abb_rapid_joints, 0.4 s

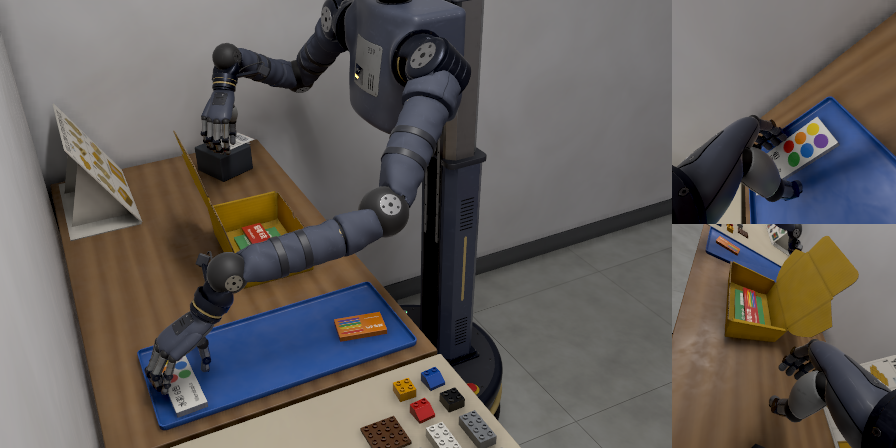R joints 7 48 -3 128 70 -84 -19, 405 -239 954, 0 0 -100, 58 81 0, 40, tips 15 19 124, 21 74 126, 4 74 126, -12 75 121, -27 77 109. L joints 47 34 -33 51 45 -50 1, 701 403 828, 1 1 -100, -100 -1 -1, 65, tips 15 -7 124, 21 -87 125, 4 -87 125, -13 -87 121, -27 -89 109. Torso joints 728. Base. Camera 808 1440 1733, -32 -79 -52, -91 41 -5
T_ROB_R: MoveAbsJ [6.8,48.0,-2.6,128.1,70.3,-83.8,-18.5], vmax, fine, tool0;
T_ROB_R: g_MoveTo 40.2;
T_ROB_R: Set_thumb [15.0,19.2,124.1];
T_ROB_R: Set_index [21.0,74.4,125.7];
T_ROB_R: Set_middle [4.3,74.4,125.6];
T_ROB_R: Set_ring [-12.4,74.7,121.5];
T_ROB_R: Set_little [-27.0,77.1,108.8];
T_ROB_L: MoveAbsJ [46.9,33.9,-32.8,50.8,45.0,-49.9,0.7], vmax, fine, tool0;
T_ROB_L: g_MoveTo 64.9;
T_ROB_L: Set_thumb [15.1,-7.2,124.4];
T_ROB_L: Set_index [21.0,-87.1,125.4];
T_ROB_L: Set_middle [3.7,-87.1,125.1];
T_ROB_L: Set_ring [-12.7,-87.0,121.4];
T_ROB_L: Set_little [-27.3,-88.9,109.2];
Set_torso [727.9];
Set_base [0.0,0.0,0.0];

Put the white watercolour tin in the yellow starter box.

T_ROB_R: MoveAbsJ [7.0,48.0,-2.7,128.0,70.3,-83.9,-18.5], vmax, fine, tool0;
T_ROB_R: g_MoveTo 40.7;
T_ROB_R: Set_thumb [14.9,19.1,124.2];
T_ROB_R: Set_middle [4.5,75.0,125.8];
T_ROB_R: Set_ring [-12.4,74.6,121.4];
T_ROB_R: Set_little [-27.1,77.1,108.8];
T_ROB_L: MoveAbsJ [47.9,32.8,-33.0,48.1,44.9,-49.5,-0.2], vmax, fine, tool0;
T_ROB_L: g_MoveTo 62.8;
T_ROB_L: Set_thumb [15.2,-7.8,124.5];
T_ROB_L: Set_index [21.0,-85.1,125.4];
T_ROB_L: Set_middle [3.8,-85.0,125.7];
T_ROB_L: Set_ring [-12.7,-87.5,121.8];
T_ROB_L: Set_little [-27.2,-88.9,109.2];
Set_base [0.1,0.0,0.0];
